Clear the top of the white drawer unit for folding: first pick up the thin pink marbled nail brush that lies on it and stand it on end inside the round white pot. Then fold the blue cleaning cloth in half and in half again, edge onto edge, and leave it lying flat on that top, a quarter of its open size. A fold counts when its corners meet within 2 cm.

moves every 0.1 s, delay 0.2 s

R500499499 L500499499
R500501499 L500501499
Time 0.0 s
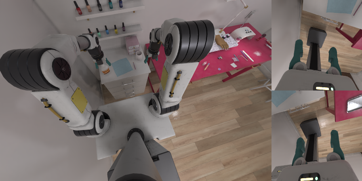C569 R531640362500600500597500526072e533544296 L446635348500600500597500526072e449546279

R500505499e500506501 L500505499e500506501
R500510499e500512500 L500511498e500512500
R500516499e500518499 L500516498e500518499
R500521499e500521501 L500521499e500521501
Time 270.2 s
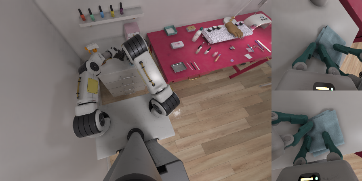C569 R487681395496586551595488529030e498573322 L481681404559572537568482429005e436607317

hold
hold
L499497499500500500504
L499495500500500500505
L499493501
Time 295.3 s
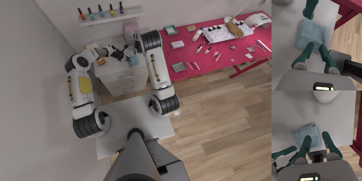C569 R503667408496598517597499525030e513574332 L485670392564575519532497405012e428592318

L498502502502500500500
hold
hold
L500499499
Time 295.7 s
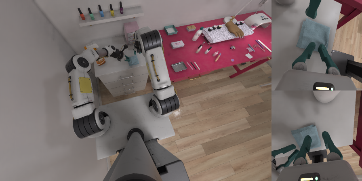C569 R503667408496598517597499525030e513574332 L484671393563575521531500405009e428593318

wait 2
R498500499500499500506 L501501499
R496501500501499499512 L501504498
R494501501501500498500 L502506498
R493501501501500498513 L502506497
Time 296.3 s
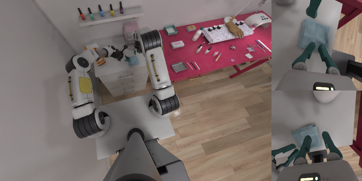C569 R503667408496598517597500525030e513574332 L484672393563575521531500405009e428593318

R491502500502500498500 L502506497
R492503500502500497505 L501507498
R493503500501500497500 L501507499
R493504500501500497500 L501506499
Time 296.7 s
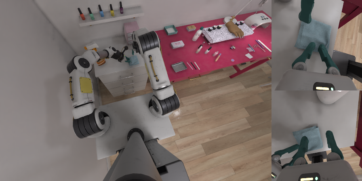C569 R500668409499598519597497525049e511575332 L484674393563575521531500405009e428595318

R493505499502500498500 L501505499
R493506497502500497500 L500504499
R494506496501500497500 L500503499
R494507496501500497504 L500502499
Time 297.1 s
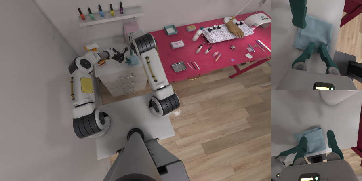C569 R497670409503598520596492525054e507578332 L485677393563575521531500405009e429597319

R495508496501500498500
R496509495501500498500
R497508497
R498507498500500499497
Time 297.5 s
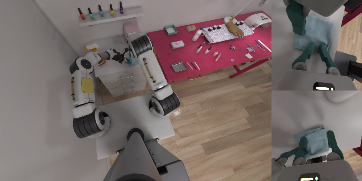C569 R494674407506597522596488527054e505580331 L484679392563575522533500406009e430599317

R499506499
R500506499
R500504499
R500503499
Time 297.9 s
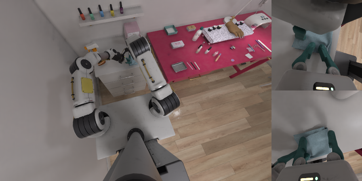C569 R493677407508597522595487527058e503582331 L484679392563575522533500406009e430599317

R500503499
R500503499
hold
hold
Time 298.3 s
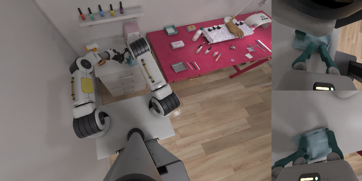C569 R494679408508597522596487525055e503583332 L485679393563575521531500405009e429598319

hold
R500501500
R500501501
R500501501
R500502501
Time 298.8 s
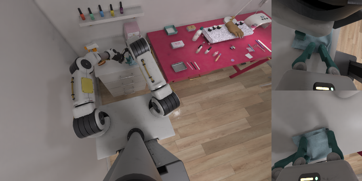C569 R494679408507597522596487525055e503583333 L485679393563575521531500405009e429598319

R499502502
hold
R500502502
hold
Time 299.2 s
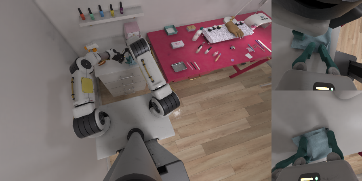C569 R492679408507597521595487527055e503585332 L484679392563575522533500406009e430599317

hold
hold
R499502498501498499490
R497502498501495499490
R495503498500494500490
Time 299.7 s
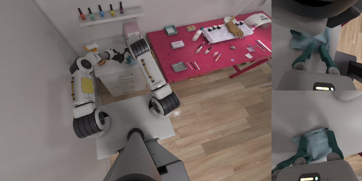C569 R492679408507597522595487527055e503585333 L484679392563575522533500406009e430599317

R495503498498495502500
R497504498498497505500
R501505499498498507493
R501505500497499508500
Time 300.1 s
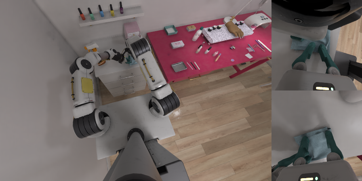C569 R490679408503598521593490534045e504585333 L484679392563575522533500406009e430599317

R502505500497500507500
R501504500498501504500
R501504500499502502500
R501503500500504501500
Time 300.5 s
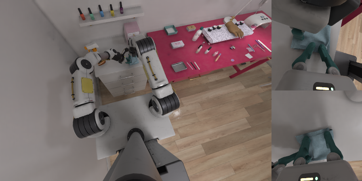C569 R490680408492598518594501535038e510585335 L484679392563575522533500406009e430599318

R501503501500505500500
R501504501500505500500
R501503501500505500500
R501503501500505500500
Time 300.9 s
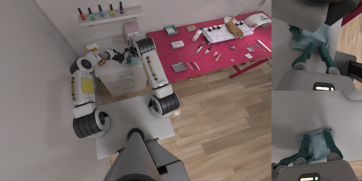C569 R490680409493598518595502530038e510585335 L484679392563575522533500406009e430599318

R501503501500505500500
R501503501500504500500
R501503501500503500500
hold
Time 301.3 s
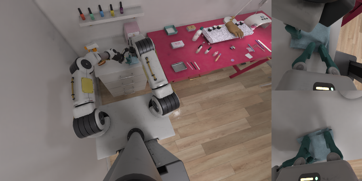C569 R490680409494598518597502523038e509586335 L484679392563575522533500406009e430599318

R501503500500501500500
hold
R501503499
hold
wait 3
